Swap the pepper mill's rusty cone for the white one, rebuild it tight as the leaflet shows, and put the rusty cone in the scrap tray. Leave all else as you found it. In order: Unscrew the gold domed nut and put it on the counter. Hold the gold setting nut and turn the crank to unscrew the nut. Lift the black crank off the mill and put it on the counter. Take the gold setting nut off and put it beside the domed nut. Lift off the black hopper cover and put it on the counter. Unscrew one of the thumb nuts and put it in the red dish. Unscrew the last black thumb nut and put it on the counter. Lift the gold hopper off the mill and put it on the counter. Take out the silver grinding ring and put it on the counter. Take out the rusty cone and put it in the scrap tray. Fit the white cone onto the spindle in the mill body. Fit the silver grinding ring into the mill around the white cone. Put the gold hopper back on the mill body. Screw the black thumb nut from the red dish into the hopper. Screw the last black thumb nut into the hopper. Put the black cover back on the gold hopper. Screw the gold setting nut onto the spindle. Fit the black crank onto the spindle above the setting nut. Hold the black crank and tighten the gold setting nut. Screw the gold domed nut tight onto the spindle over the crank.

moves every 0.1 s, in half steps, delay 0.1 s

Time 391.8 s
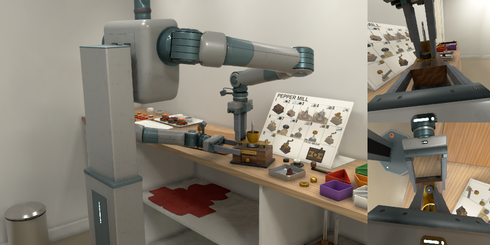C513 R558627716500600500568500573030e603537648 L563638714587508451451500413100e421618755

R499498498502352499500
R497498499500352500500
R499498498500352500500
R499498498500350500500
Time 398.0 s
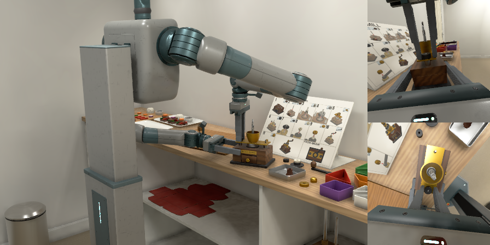C513 R558628716500600500460500408030e598559642 L563638714587509451451500413100e420618754

R500498500500354500500e513454511
R500498500500352500500e513456511
R499498498500350500500e511458512
R499498498500350500500e510460513
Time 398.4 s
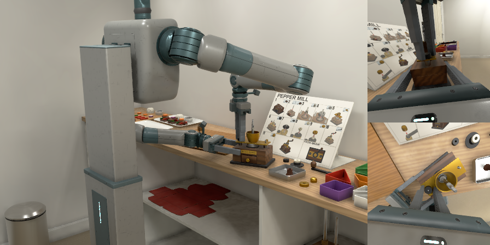C513 R558628716500600500536500407030e600552643 L563638714587508451451500413100e421618754

R499498498500350500500e508460514
R497498499500352500500e508460514
R498498501500352500500e506462515
R498498501500350500500e505462513
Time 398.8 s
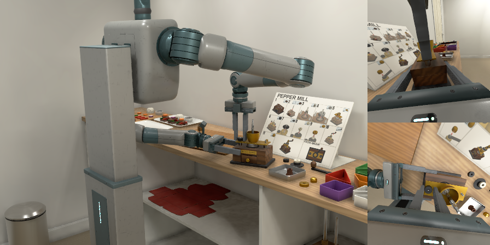C513 R558628716500600500592500462030e602545645 L563638714587508451451500413100e421618755

R499498498500350500500e503464514
R499498498500350500500e502464512
R499500498500352500500e504464511
R499498498500352500500
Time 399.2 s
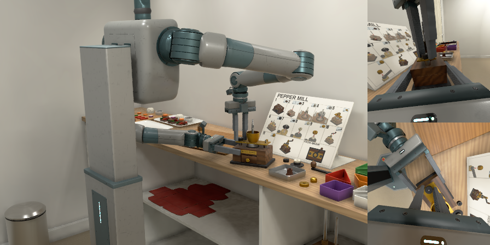C513 R558628716500600500591500540030e602539647 L563638714587509451451500413100e421618755

R499498498500350500500
R499496498500350500500
R499498498500350500500
R500498500502350499500e498466517
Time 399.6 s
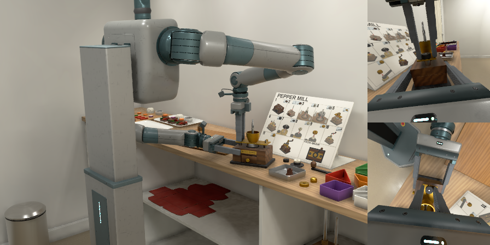C513 R558628716500600500534500594030e603534649 L563638714587509451451500413100e421618755

R499500498502350499500e498464517
R497498499502350499500
R499498498500352500500
R499498498500352500500
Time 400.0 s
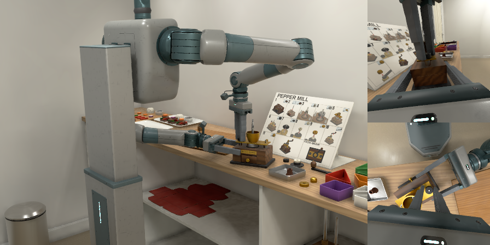C513 R558628716500600500455500589030e603529652 L563638714587508451451500413100e420618754

R499500498500352500500
R499500498500350500500
R499498498500350500500e495470516
R499498498500358500500e495468516
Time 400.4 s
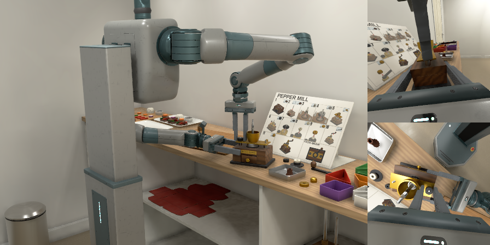C513 R558628716500600500408500539030e603524653 L563638714587508451451500413100e420618754

R499498498500396500500
R499498498500440500500
R497500499500474500500
R500498500500492500480
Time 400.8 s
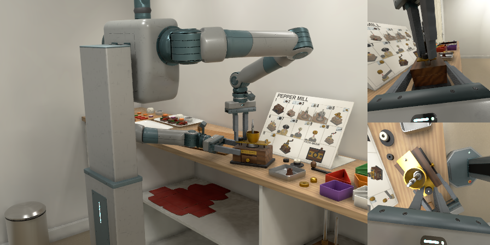C513 R558628716500600500405500468030e602520655 L563638714587508451451500413100e420618754

hold
hold
R499498498500500500500
R499498498500506500500
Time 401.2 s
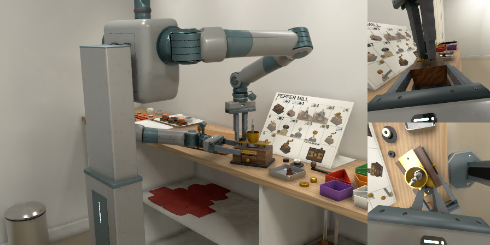C513 R558628716500600500407500464024e602520656 L563638714587509452451500413100e421618754

R499498498500538500500
R499498498500576500500
R499498498500606500500
R500498500500622500500
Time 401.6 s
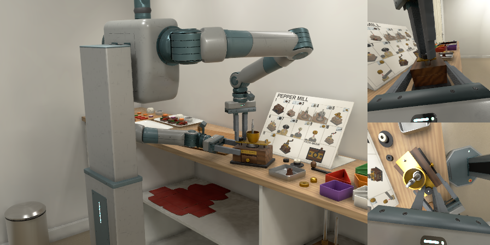C513 R558628716500600500404500473024e602521655 L563638714587509451451500413100e421618754

R500498500500626500500e503524489
R502496499500628500500e503520489
R502496499500628500500
R502496499500630500500
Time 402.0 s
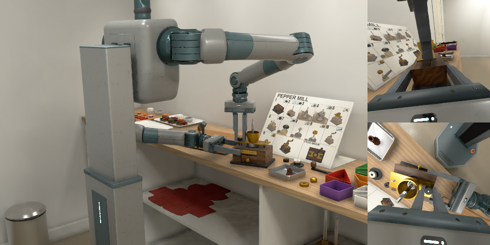C513 R558628716500600500410500544024e602525654 L563638714587508451451500413100e421618754

R502496499500630500500
R502496496500630500500
R502496496500630500500
R502496496499628498500e503524485
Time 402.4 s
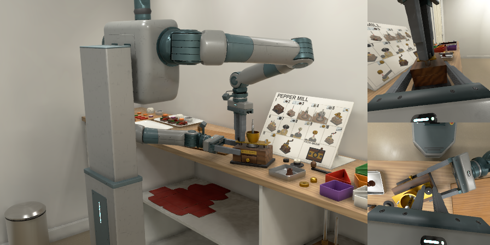C513 R558628716499600500459500591024e603529651 L563638714587508451451500413100e421618754

R502496496499628498500e500524488
R502496496499622498500e500522491
R502496496499592498500
hold
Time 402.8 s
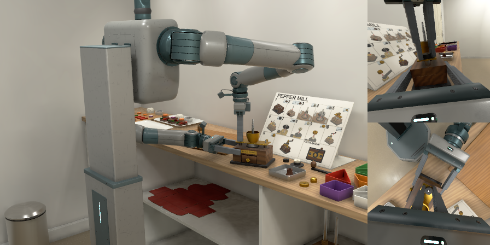C513 R558628717499600500527500596024e603534649 L563638714587508452451500413100e420618754

hold
hold
hold
hold
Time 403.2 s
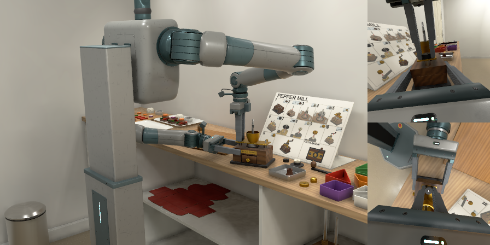C513 R558628717500600500548500588023e603535649 L563638714587508452451500413100e420618754

R500496496500538500500
R500496496500576500500
R500496496500608500500
R500496496500622500500e497526490
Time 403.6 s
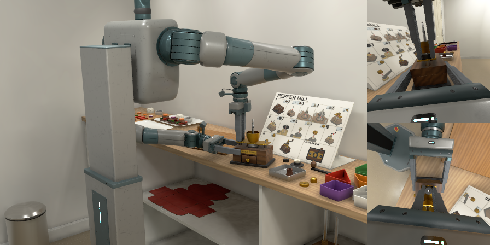C513 R558628717500600501561500579023e603536648 L563638714587508452452500413100e420618754

R500496496498628501500e497526490
R500496496500630500500e497526490
R500496496498630501500e497530490
R500496496498630501500e495532491
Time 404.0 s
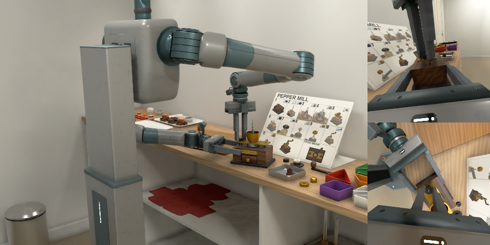C513 R558628717500600501597500525023e602541647 L563638714587508452451500413100e420618754

R498496497498630501500e494532490
R498496497500626500500e494532490
R499496498500594500500
R499496498500558500500
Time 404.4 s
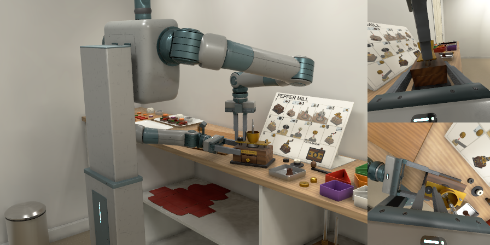C513 R558628717500600500591500459024e602545645 L563638714587508451451500413100e421618754

hold
hold
hold
hold
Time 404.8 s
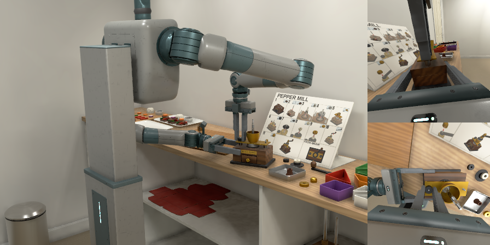C513 R558628717500600500579500438025e601547645 L563638714587508451451500413100e421618754

R500498500500536500500
R500496500500568500500
R499496498500594500500
R501498497500604500500e493526492
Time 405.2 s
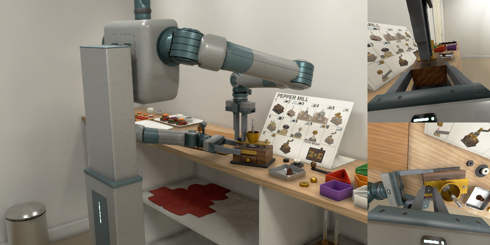C513 R558628717500600500569500428025e601549644 L563638714587508451451500413100e421618754

R500498496500608500500e493526492
R500498496500610500500e493526492
R501498497499614498500e491530492
R500498496499614498500e489532493
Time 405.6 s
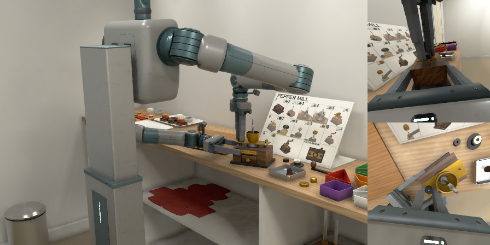C513 R558628717499600500521500402025e600553643 L563638714587508451451500413100e421618754

R498498497499614498500e489532493
R496498498500606500500e489532493
R496498498500578500500e493524495
hold
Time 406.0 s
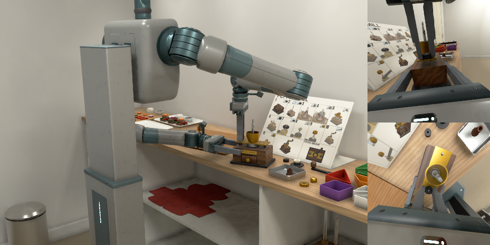C513 R558628717500600500462500407024e598558642 L563638714587508451451500413100e421618754

hold
hold
hold
hold
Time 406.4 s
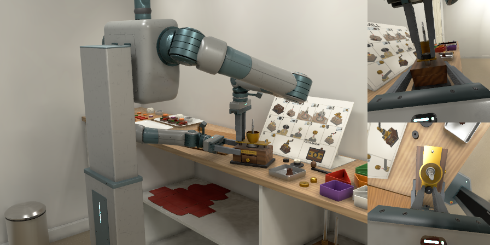C513 R558628717500600500446500416025e598559641 L563638714587508451451500413100e421618754

R498500497500516500500
R498500497500530500500
R498500497500542500500
R498500497500544500500
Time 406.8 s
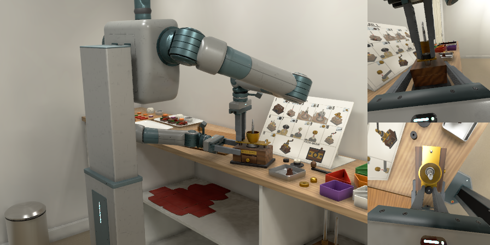C513 R558628716500600500441500419025e598560641 L563638714587508451451500413100e421618754

R498500497500534500500
hold
hold
R496500498
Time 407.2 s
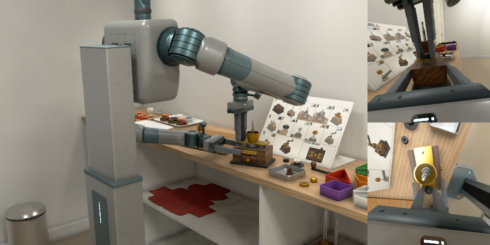C513 R559628716500600501427500432025e597562641 L563638714587508451451500413100e421618755

hold
hold
R496500498500500500515
R496500498500500500506
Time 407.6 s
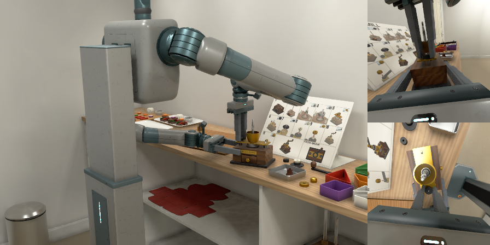C513 R559628716500600500426500433024e597562641 L563638714587509451451500413100e421618755

hold
hold
R498496501500498500500
R500488500500486500500
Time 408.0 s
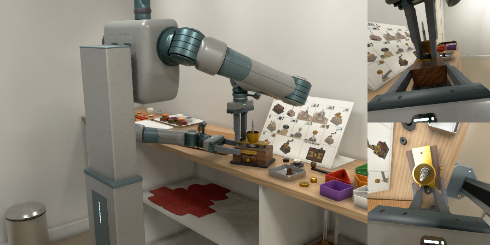C513 R558628716500600500426500433030e597562640 L563638714587509451451500413100e421618755

R500478500500470500500
R498472501500458500500
R497468499500452500504e513464511
R496466500500450500500e511462512
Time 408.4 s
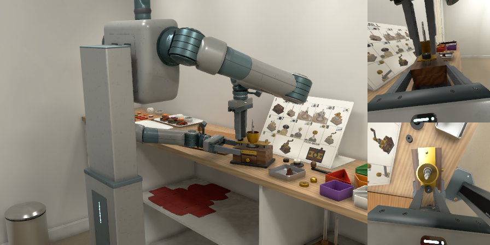C513 R559625716500600500435500424030e598560641 L563638714587509451451500413100e421618755

R497464499500448500500
R496464500500448500500
R497464499500450500500
R496464500500450500500
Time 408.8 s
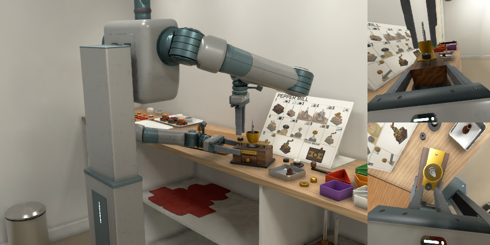C513 R558620716500600501458500409034e600554642 L563638714587509451451500413100e421618755

R497466502499450498504
R502472512499450498500
R506482522500448500500
R513488532500448500500
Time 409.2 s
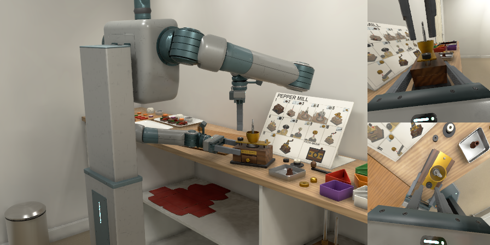C513 R558615717500600500487500401038e601550644 L563638714587508451451500413100e421618755

R516492537500450500500
R515494540500450500500
R516494537500450500500
R524496530500450500500
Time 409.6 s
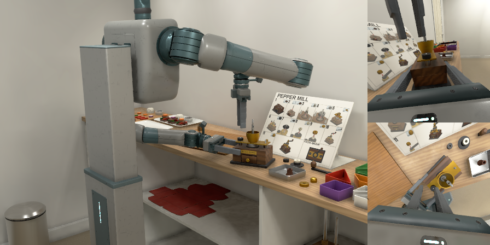C513 R561614723500600500515500401038e600547648 L563638714587508451451500413100e421618755

R534496520500450500500e504478507
R542498513500450500500e508476498
R546496508502450499500
R545496507502448499500
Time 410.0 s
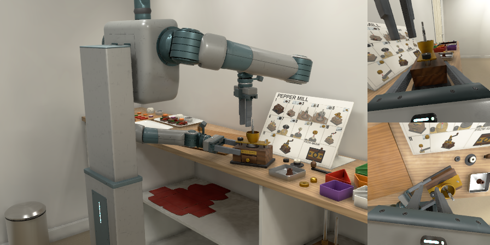C513 R566614727500600500542500409038e601544650 L563638714587508451451500413100e421618755

R545496507500448500500
R543496508500448500500
R544498505500450500500
R543502499502450499500
